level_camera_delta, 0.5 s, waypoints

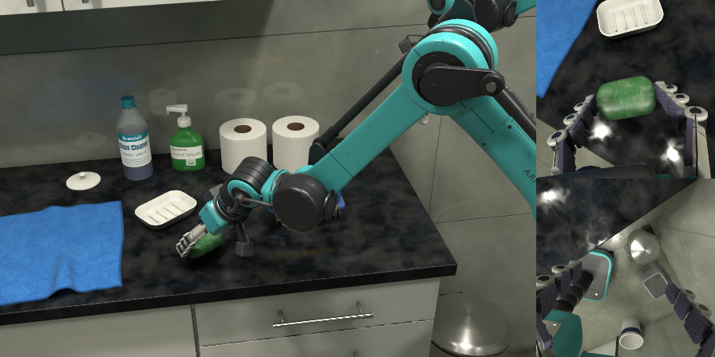R 349 675 1318, 0 100 0, 61 0 79, 116. L -148 797 1040, -42 79 45, 73 0 68, 84. Camera 845, -1 54 84, 100 3 0

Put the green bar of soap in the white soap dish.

R500500500500500500500 L432466612501497501496
